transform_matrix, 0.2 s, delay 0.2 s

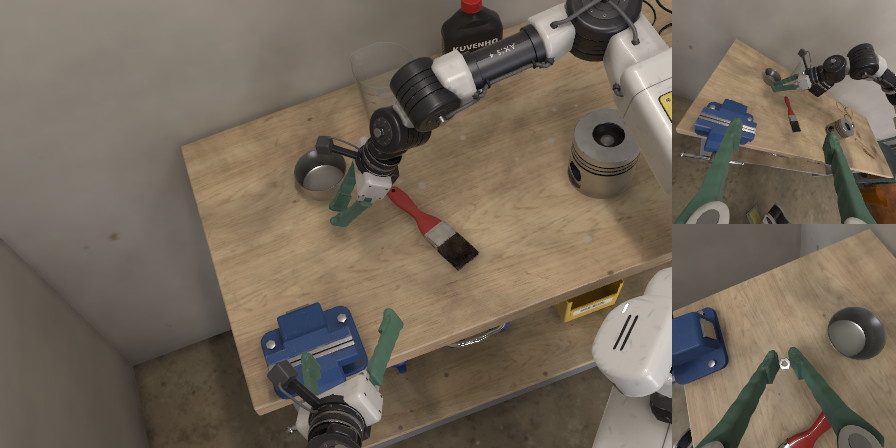R 723 -242 99, 43 27 -86, 51 -86 -1, 15. L 536 37 292, 35 -78 -53, -68 -59 42, 124. Camera 233 347 1279, 35 -40 -85, -88 -44 -15
right matrix: 0.739 0.515 0.434 0.723 0.437 -0.857 0.273 -0.242 0.512 -0.012 -0.859 0.099; gripper: 0.015
left matrix: 0.643 -0.683 0.347 0.536 -0.212 -0.594 -0.776 0.037 0.736 0.425 -0.527 0.292; gripper: 0.124

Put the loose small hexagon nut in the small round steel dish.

right matrix: 0.816 0.304 0.491 0.792 0.259 -0.953 0.160 -0.302 0.517 -0.003 -0.856 0.107; gripper: 0.000
